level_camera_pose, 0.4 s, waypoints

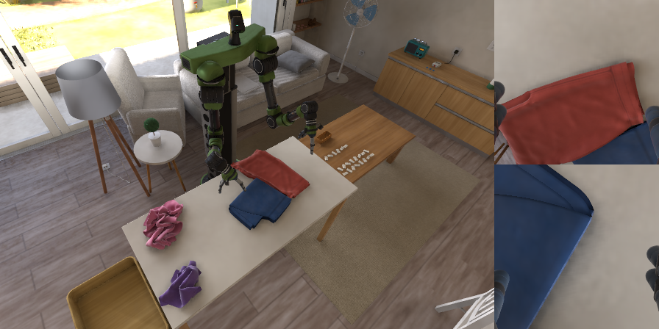R -22 1251 911, 14 97 -18, -99 15 4, 126, tips 0 -74 146, 12 73 147, -12 73 147. L 426 1110 1176, 0 100 0, 31 0 -95, 126, tips 0 75 145, 12 -74 147, -12 -74 146. Base. Camera 2140, 4 75 66, 100 -5 0
R494813478514597482401515504126t500500500i500500500m500500500 L607777544500600500531500405126t500500500i500500500m500500500 B500500500

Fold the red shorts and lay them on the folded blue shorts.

R520783469501600499412502548126t500499500i500501499m500501499
